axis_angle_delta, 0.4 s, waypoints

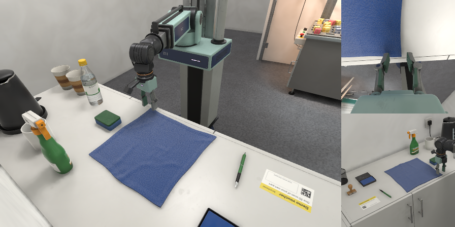R 539 131 886, 0 0 -100, -4 -100 0, 44. Camera 1024 623 1375, -62 -48 -62, -58 81 -5

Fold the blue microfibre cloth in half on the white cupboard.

position: 0.0 0.3 -2.4; rotation: 0.31 -0.01 0.95 0.6; gripper: 3.3
